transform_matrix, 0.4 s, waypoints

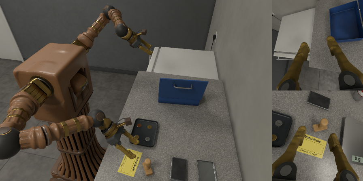R 526 -300 113, 70 -2 -71, 2 -100 5, 58. L 483 293 279, 70 32 -64, 27 -95 -18, 46. Camera 656 -759 814, -19 76 -63, 97 23 -1
right matrix: 0.711 0.024 0.703 0.526 0.051 -0.999 -0.017 -0.300 0.702 0.048 -0.711 0.113; gripper: 0.058
left matrix: 0.663 0.269 0.698 0.483 0.046 -0.946 0.321 0.293 0.747 -0.181 -0.640 0.279; gripper: 0.046

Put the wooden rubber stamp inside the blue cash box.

right matrix: 0.648 -0.121 0.752 0.546 -0.080 -0.993 -0.090 -0.302 0.757 -0.002 -0.653 0.107
left matrix: 0.638 0.319 0.701 0.473 0.208 -0.948 0.243 0.384 0.742 -0.009 -0.670 0.268; gripper: 0.050
